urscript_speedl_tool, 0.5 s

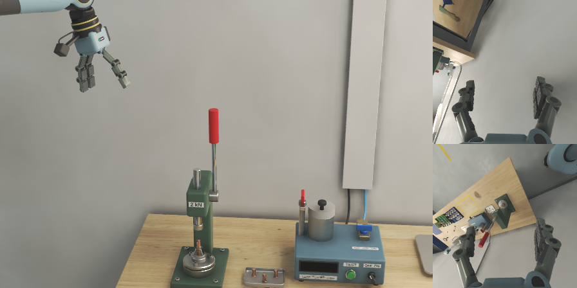R -266 514 1647, 25 97 1, -81 20 56, 104. L -808 924 2106, 77 54 34, -52 21 83, 104. Camera 1084, 0 37 93, 100 1 0

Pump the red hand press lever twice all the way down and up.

speedl(in_tool([-0.036, -0.040, 0.093, 0.61, -0.44, -1.31]), a=5) # right
rq_move(0) # right
speedl(in_tool([0.000, 0.000, 0.000, 0.00, 0.00, 0.00]), a=5) # left
rq_move(0) # left
